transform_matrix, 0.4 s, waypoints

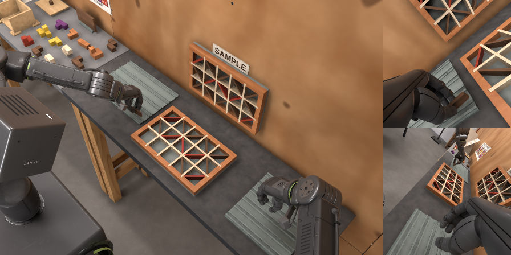R 499 -252 131, 0 0 -100, 17 99 0, 14, tips 13 26 104, 20 53 105, 5 53 105, -9 33 55, -17 33 50. L 502 297 56, 1 0 -100, -100 -9 -1, 1, tips 13 -32 104, 21 -46 105, 5 -46 106, -8 -33 51, -18 -33 46. Base. Camera 41 -435 995, 45 45 -78, 71 -70 0
right matrix: -0.985 0.170 -0.002 0.499 0.170 0.985 0.001 -0.252 0.002 0.001 -1.000 0.131; gripper: 0.014; thumb: 0.013 0.026 0.104; index: 0.020 0.053 0.105; middle: 0.005 0.053 0.105; ring: -0.009 0.033 0.055; little: -0.017 0.033 0.050
left matrix: 0.093 -0.996 0.007 0.502 -0.996 -0.093 -0.002 0.297 0.002 -0.007 -1.000 0.056; gripper: 0.001; thumb: 0.013 -0.032 0.104; index: 0.021 -0.046 0.105; middle: 0.005 -0.046 0.106; ring: -0.008 -0.033 0.051; little: -0.018 -0.033 0.046
base: 0.000 0.000 0.000

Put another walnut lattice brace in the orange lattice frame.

right matrix: -0.985 0.170 -0.003 0.500 0.170 0.985 0.002 -0.253 0.003 0.002 -1.000 0.130; index: 0.019 0.052 0.105; little: -0.018 0.033 0.050
left matrix: 0.396 -0.918 0.035 0.492 -0.918 -0.396 -0.014 0.203 0.026 -0.027 -0.999 0.067; gripper: 0.000; thumb: 0.014 -0.045 0.100; index: 0.019 -0.041 0.103; middle: 0.005 -0.038 0.102; ring: -0.008 -0.034 0.048; little: -0.017 -0.033 0.044
